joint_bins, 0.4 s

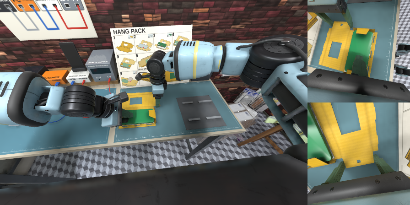R joints 124 16 -108 82 99 -75 -25, 549 -61 12, 0 0 -100, 100 -2 0, 85. L joints 129 43 -113 129 69 -45 -1, 436 72 47, 27 -47 -84, -95 1 -31, 0. Torso joints 398. Base. Head -6 52. Camera 192 -8 436, 61 -6 -79, -11 -99 0

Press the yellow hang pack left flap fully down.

128 128 128 128 128 128 128 186 124 152 134 110 216 146 47 0 128 128 128 128 128 128
